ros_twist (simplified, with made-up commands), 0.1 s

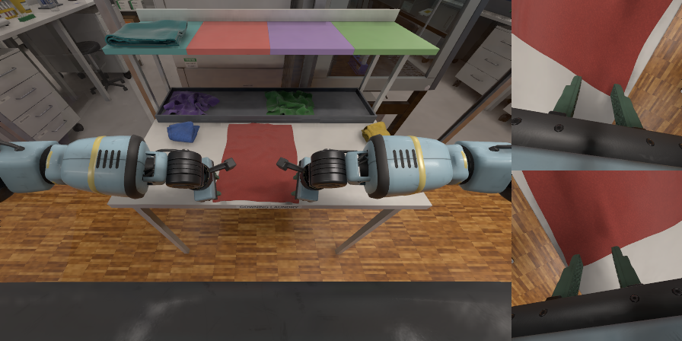R 499 -131 854, 41 11 -90, 90 -17 39, 42. L 500 127 853, 42 -12 -90, -90 -16 -40, 43. Base. Head 0 52. Camera 171 0 1345, 62 0 -78, 0 -100 0

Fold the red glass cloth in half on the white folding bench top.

right_twist: {linear: {x: 0.024, y: -0.004, z: -0.004}, angular: {x: -0.07, y: -0.07, z: 0.33}}
right_gripper: {position: 0.042}
left_twist: {linear: {x: 0.023, y: -0.004, z: -0.003}, angular: {x: 0.13, y: -0.09, z: -0.33}}
left_gripper: {position: 0.045}
cmd_vel: {linear: {x: 0.000, y: 0.000}, angular: {z: 0.00}}
head: {pan: 0.00, tilt: 0.00}
